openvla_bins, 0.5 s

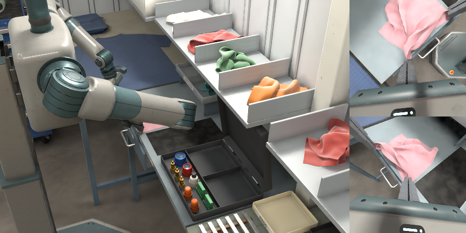R -153 50 1951, 26 36 90, 91 22 -35, 2. L -253 -50 2114, 27 82 51, -25 57 -79, 2. Base. Camera 1191, -2 -81 -58

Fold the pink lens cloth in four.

129 111 116 128 128 128 0 135 104 115 126 134 126 0 128 128 128
